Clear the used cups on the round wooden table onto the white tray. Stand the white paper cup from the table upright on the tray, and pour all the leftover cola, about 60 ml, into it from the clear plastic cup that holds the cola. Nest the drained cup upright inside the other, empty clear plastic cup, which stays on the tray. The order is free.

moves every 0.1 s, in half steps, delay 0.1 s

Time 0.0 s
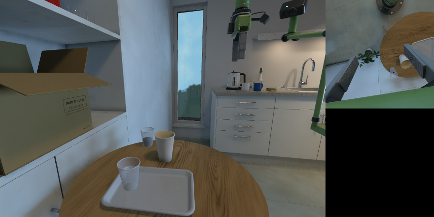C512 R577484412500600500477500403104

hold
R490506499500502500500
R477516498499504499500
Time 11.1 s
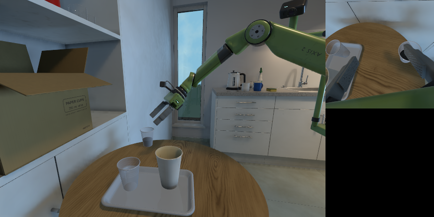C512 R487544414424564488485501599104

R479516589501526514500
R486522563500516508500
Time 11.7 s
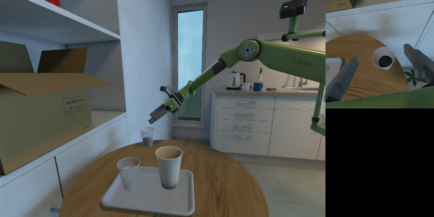C512 R484549428419559498497500600104

hold
hold
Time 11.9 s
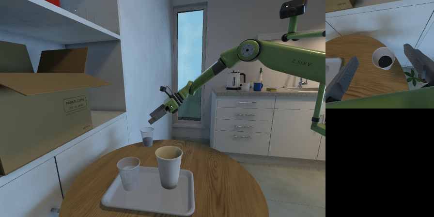C512 R484549428419559498497500600104

R494514500
R487532502500500500492
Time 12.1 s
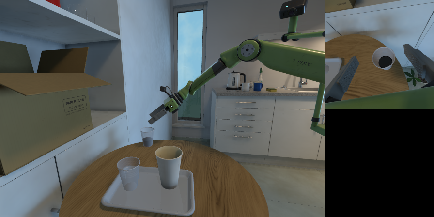C512 R483551428419559498497500600104

R479550502
R475558501500500500491
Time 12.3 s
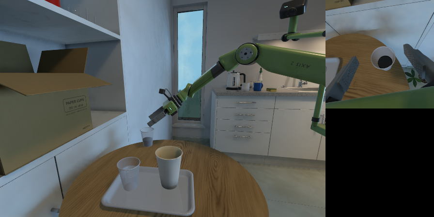C512 R481555428419559498497500600095

R476552500
R480540498
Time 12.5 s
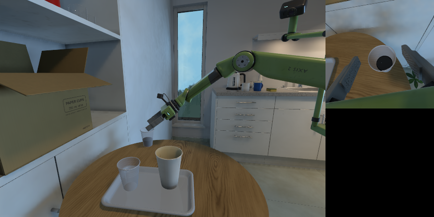C512 R479560428419559498497500600094

R486524501
R492514500
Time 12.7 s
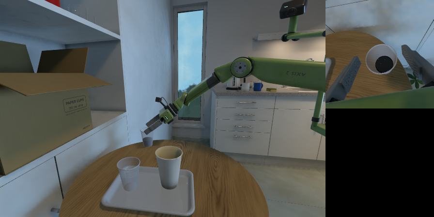C512 R477563428419559498497500600094

R496506502
hold
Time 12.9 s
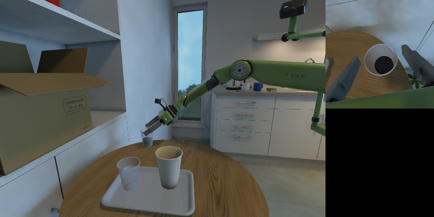C512 R477564428419559498497500600094

hold
R500500500
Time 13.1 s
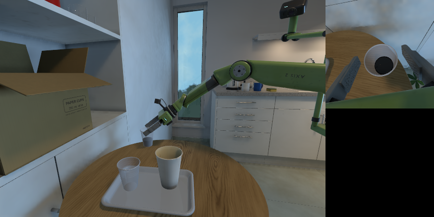C512 R476564428419559498497500600094

hold
R500500500500500500472
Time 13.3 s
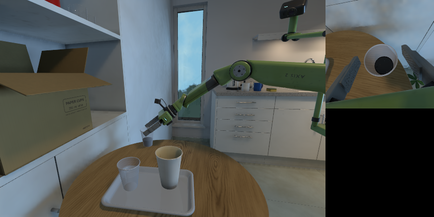C512 R476564428419559498497500600094

hold
hold
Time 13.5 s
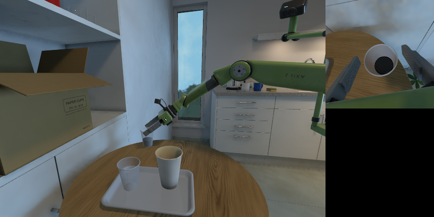C512 R476564428419559498497500600093

hold
hold
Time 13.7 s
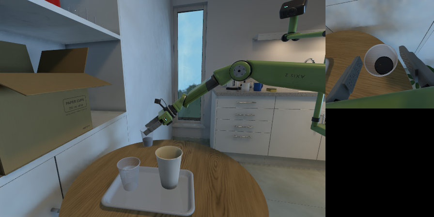C512 R476564428419559498497500600069

hold
R500500500500500500497
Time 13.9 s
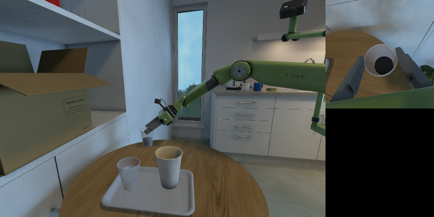C512 R476564428419559498497500600066

hold
hold
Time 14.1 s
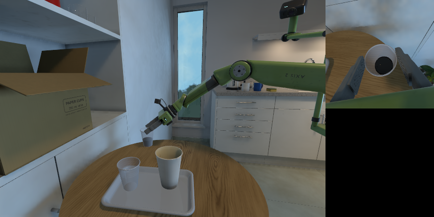C512 R476564428419559498497500600065

R500500500500500500495
hold
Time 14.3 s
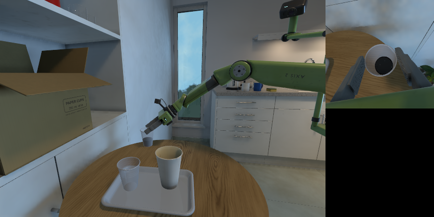C512 R476564428419559498497500600064

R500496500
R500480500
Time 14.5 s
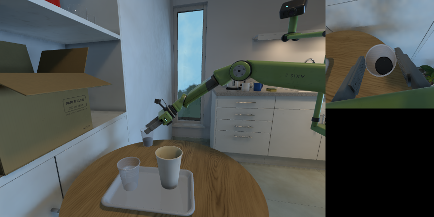C512 R476564428419559498497500600063

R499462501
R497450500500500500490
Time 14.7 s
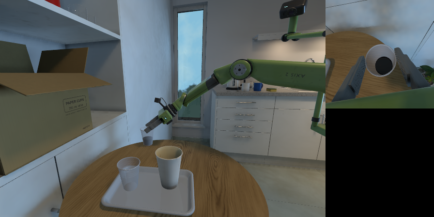C512 R476560428419559498497500600062

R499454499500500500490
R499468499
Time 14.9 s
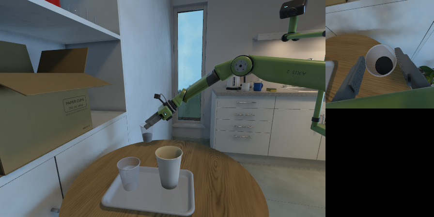C512 R476555428419559498497500600064

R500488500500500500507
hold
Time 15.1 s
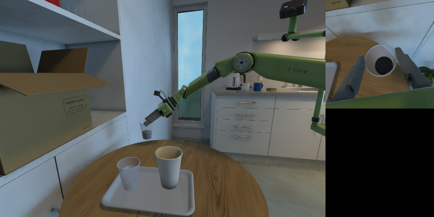C512 R476554428419559498497500600066

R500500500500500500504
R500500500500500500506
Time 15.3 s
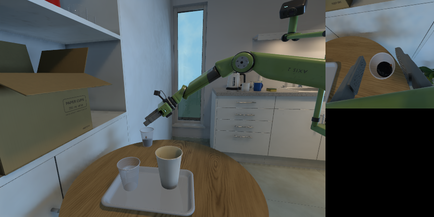C512 R476554428419559498497500600066

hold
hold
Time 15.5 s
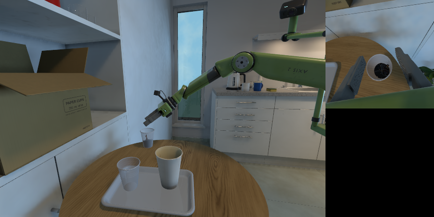C512 R476554428419559498497500600066

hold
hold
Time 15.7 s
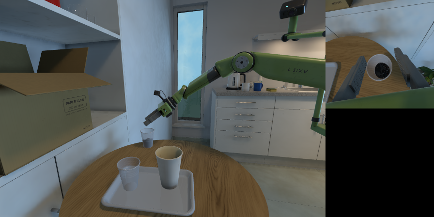C512 R476554428419559498497500600062

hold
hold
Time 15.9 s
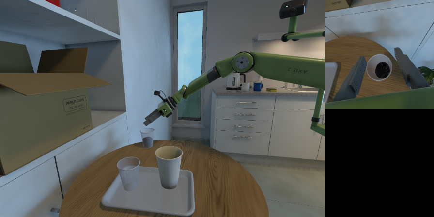C512 R476554428419559498497500600062

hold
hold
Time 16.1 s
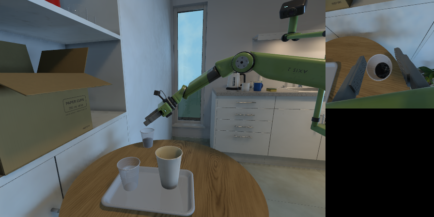C512 R476554428419559498497500600062

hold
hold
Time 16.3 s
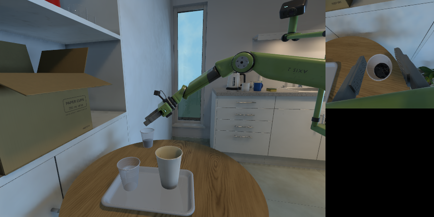C512 R476554428419559498497500600062

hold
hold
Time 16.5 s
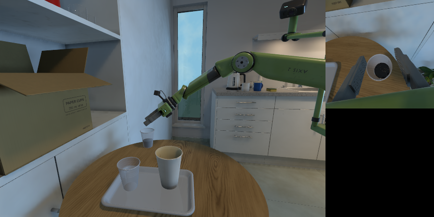C512 R476554428419559498497500600062

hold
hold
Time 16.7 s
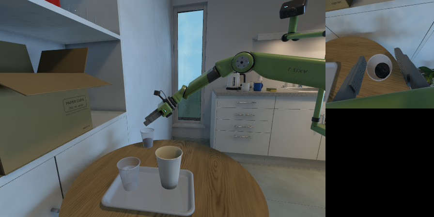C512 R476554428419559498497500600062

hold
R500500500500500500532
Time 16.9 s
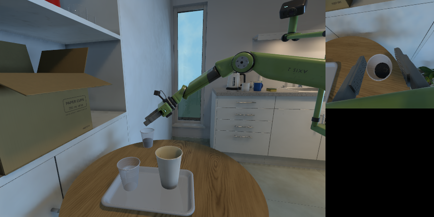C512 R476554428419559498497500600062

hold
hold
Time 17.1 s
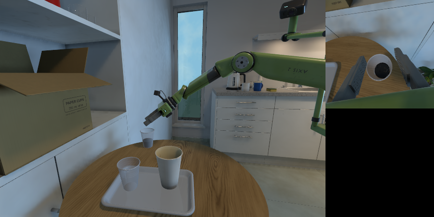C512 R476554428419559498497500600065

hold
hold
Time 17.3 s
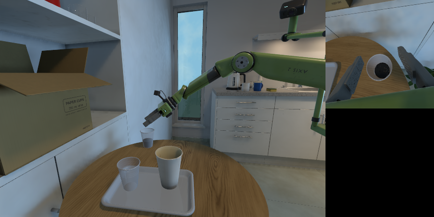C512 R476554428419559498497500600094

hold
R503498500
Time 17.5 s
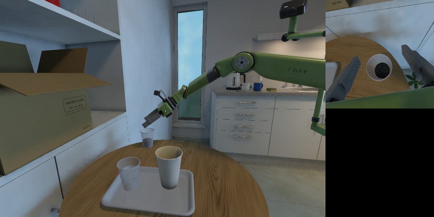C512 R476554428419559498497500600094

R507488498
R517486494
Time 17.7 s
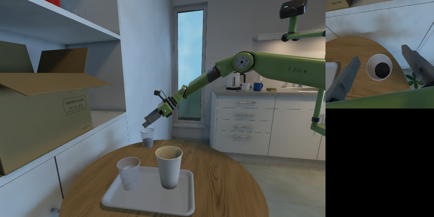C512 R477553428419559498497500600094

R525500485
R525524482
